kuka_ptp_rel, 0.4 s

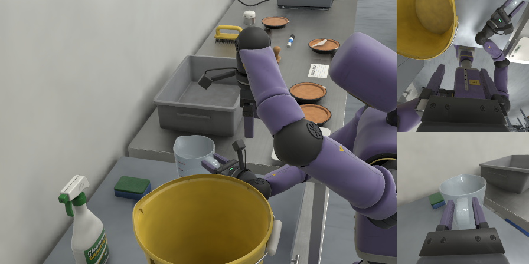R joints 39 13 -60 89 -54 -89 -97, 475 -112 131, 85 -53 2, -53 -85 0, 34. L joints 136 24 -89 76 126 -115 62, 319 75 392, 0 0 -100, 0 -100 0, 68. Torso joints 426. Camera 139 945 942, 28 -79 -54, -95 -29 -6

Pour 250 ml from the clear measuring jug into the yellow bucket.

R: PTP_REL {A1 0.16, A2 -0.17, A3 0.09, A4 -0.25, A5 0.08, A6 0.06, A7 -0.08}
R: GRIP(0.3)
L: PTP_REL {A1 -0.03, A2 -0.03, A3 -0.02, A4 -0.07, A5 -0.04, A6 0.00, A7 -0.06}
